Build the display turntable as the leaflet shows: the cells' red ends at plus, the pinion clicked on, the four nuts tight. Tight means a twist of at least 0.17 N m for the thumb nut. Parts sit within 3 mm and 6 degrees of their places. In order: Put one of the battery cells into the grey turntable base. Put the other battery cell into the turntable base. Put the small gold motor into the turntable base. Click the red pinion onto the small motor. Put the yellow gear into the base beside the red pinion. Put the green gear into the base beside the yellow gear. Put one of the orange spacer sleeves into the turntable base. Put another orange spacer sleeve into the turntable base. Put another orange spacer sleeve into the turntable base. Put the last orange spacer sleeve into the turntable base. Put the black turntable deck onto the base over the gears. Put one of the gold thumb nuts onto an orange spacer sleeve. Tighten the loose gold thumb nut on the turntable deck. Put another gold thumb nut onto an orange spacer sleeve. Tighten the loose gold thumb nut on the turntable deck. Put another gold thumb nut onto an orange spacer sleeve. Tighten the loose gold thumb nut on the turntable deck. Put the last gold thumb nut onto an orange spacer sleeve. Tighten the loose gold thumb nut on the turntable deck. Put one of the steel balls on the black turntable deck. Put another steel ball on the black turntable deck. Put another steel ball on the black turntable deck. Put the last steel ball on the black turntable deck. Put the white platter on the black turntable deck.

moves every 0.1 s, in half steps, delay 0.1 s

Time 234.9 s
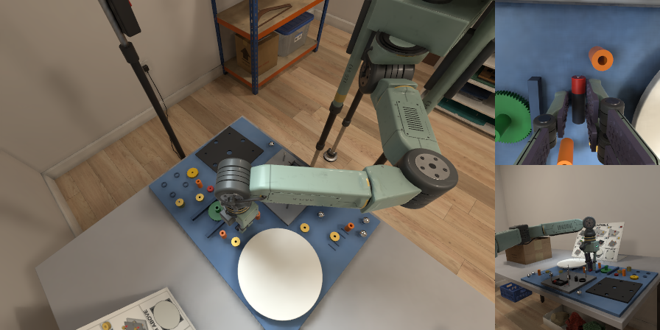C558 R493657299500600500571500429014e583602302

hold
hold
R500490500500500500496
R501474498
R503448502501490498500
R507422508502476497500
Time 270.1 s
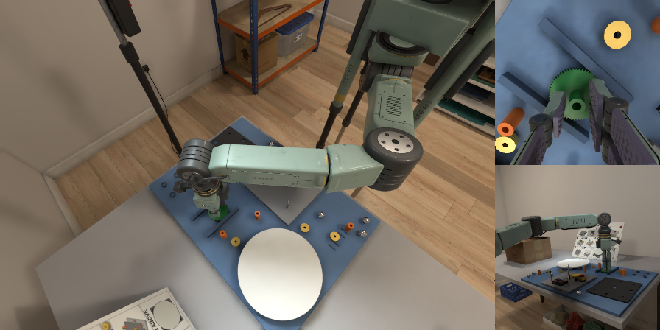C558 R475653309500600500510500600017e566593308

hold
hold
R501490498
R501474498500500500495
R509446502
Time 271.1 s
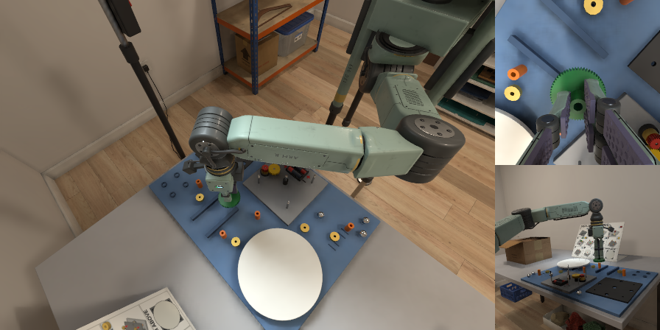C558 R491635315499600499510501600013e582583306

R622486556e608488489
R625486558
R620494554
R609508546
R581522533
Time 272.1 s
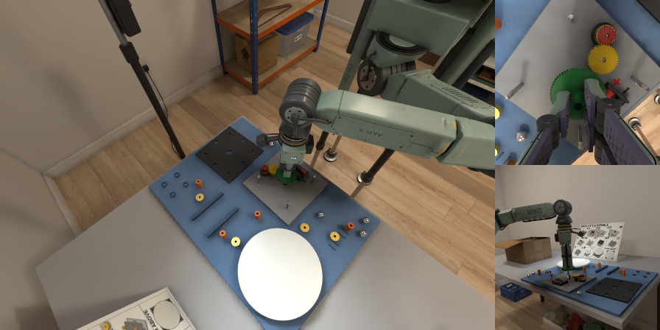C558 R526638331500600500510500600013e613582305

hold
hold
R500504497
R500506497
R500508497
R501508498
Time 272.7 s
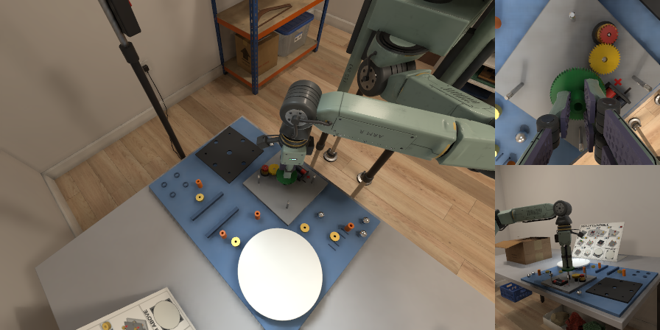C558 R526639330500600500510500600013e613583305

hold
R500504500
hold
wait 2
R500504500
R501512498
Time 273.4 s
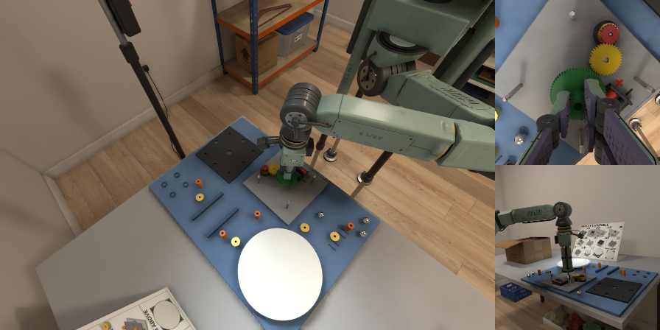C558 R526640330500600500510500600013e613583305

R501520498
R500524500
R500522500
R503514500
R503506500
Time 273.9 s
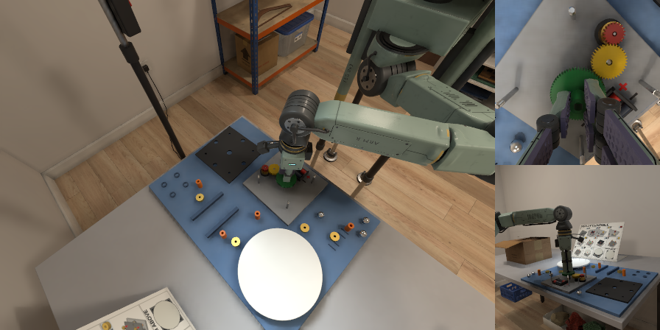C558 R527645330500600500510500600013e613586304

hold
hold
R500502500500500500515
hold
hold
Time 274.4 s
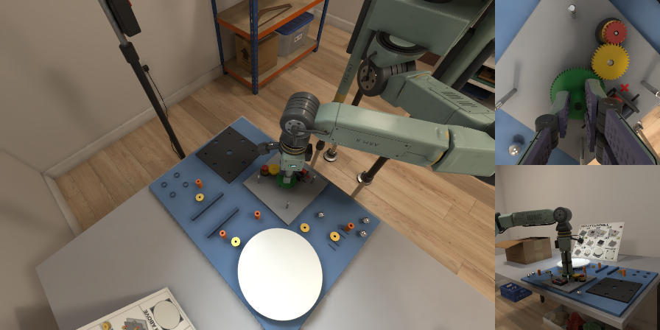C558 R527646330500600500510500600021e614586304

hold
hold
hold
R500492500
R500480500
R494462495
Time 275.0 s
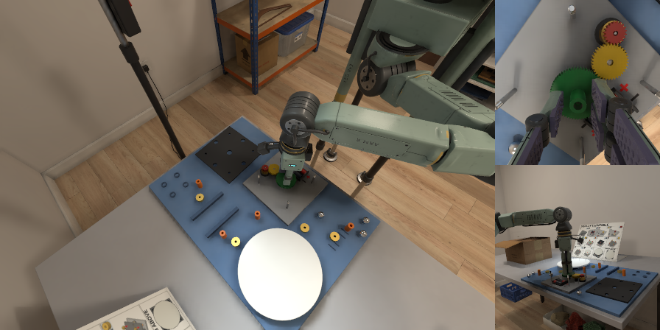C558 R527644330500600500510500600028e614585305

R481442485
R463450466
R442482441
R427512422
R425518415
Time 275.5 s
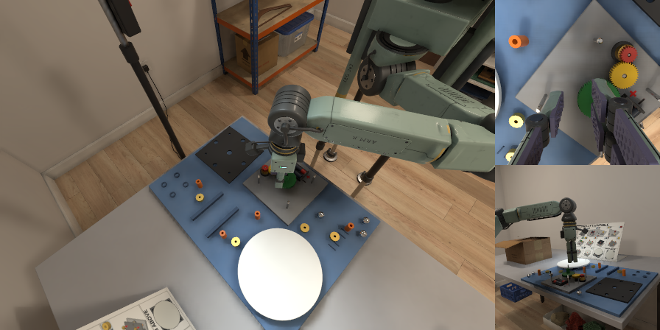C558 R516636319500600501510499600028e605583304

R431526420
R447542435
R464550456
R483546476
R497530495
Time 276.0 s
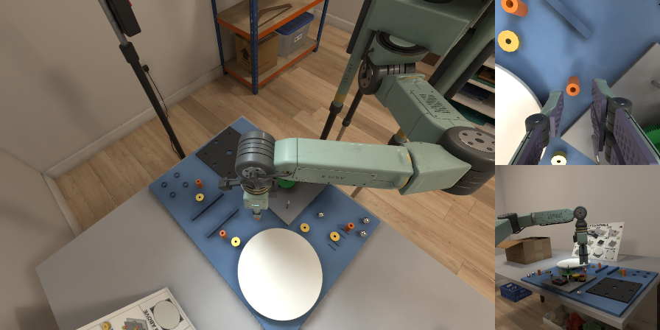C558 R504646305500600501510499600028e594589303

R503514500
hold
hold
hold
R498512499
R498526499
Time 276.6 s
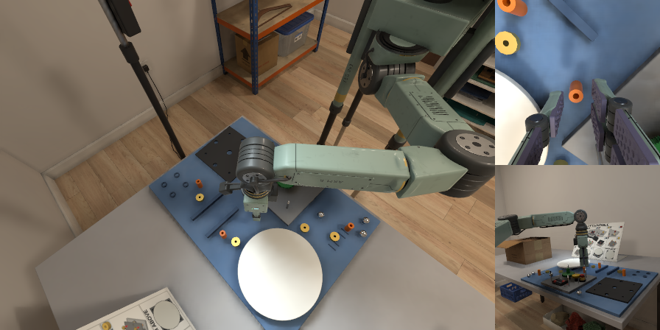C558 R504648304500600500510500600028e594590302

R500530497
R500522497
R500512497
hold
hold
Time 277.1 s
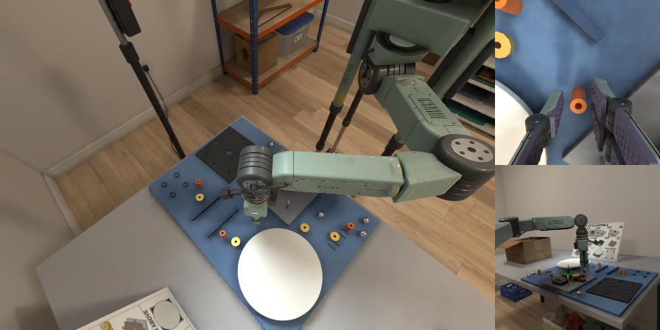C558 R504653304500600500510500600028e594592302

hold
R500500500500500500480
hold
hold
hold
hold
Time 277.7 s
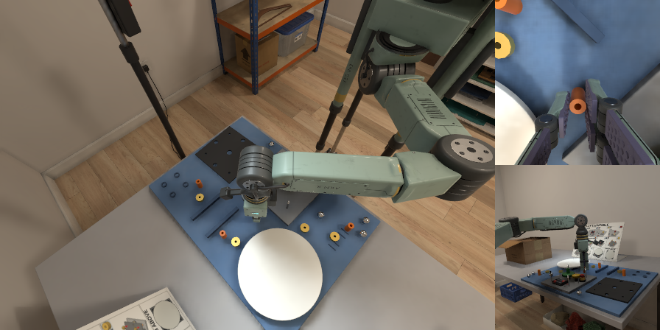C558 R504653304500600500510500600014e594592302

hold
R500492500
R499478502
R504452501
R513420503
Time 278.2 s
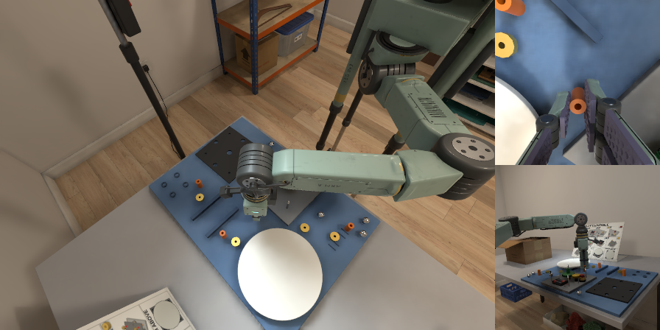C558 R504649304500600500510500600014e594590302

R538410507
R572426519e565472508
R593456525e588486508
R594482523
R570504517
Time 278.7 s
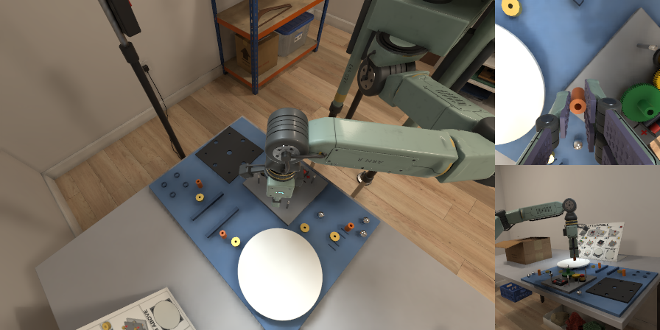C558 R521633308499600499510501600014e611583305

R537520509
R513524503
hold
hold
R500500500
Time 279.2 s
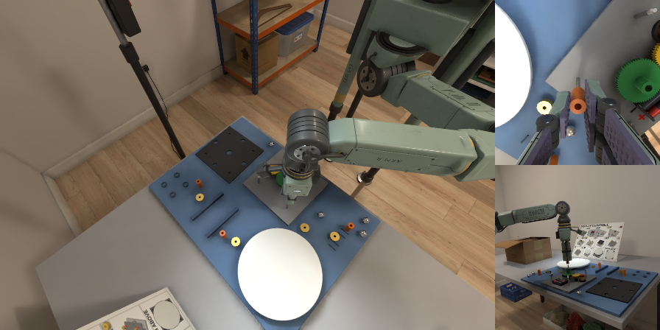C558 R526636309500600500510500600014e616585305

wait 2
R500506500
R499510502
R499512502
R499510502
R500508503
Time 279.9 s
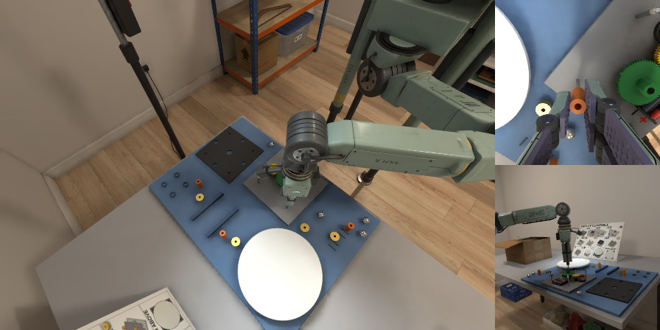C558 R526638310500600500510500600014e616586305

hold
hold
hold
R499508502
R499516502
R499528502
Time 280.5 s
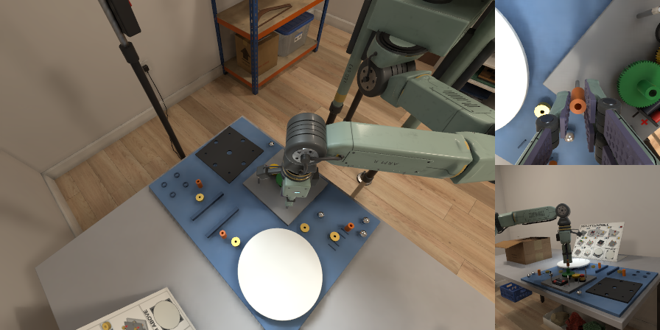C558 R526640310500600500510500600014e616586305

R499536502
R499548502
R497540500
R499526502
R496518502
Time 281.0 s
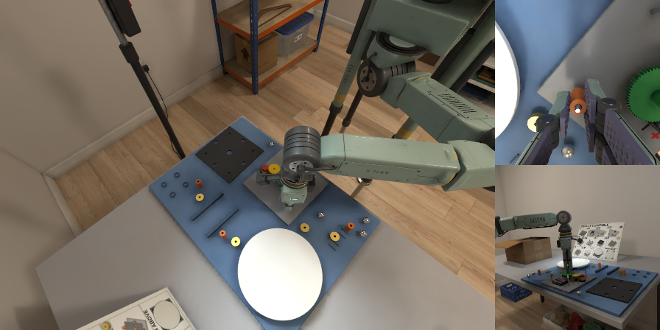C558 R526649310500600500510500600014e616590304

hold
hold
hold
R498500503500500500514
hold
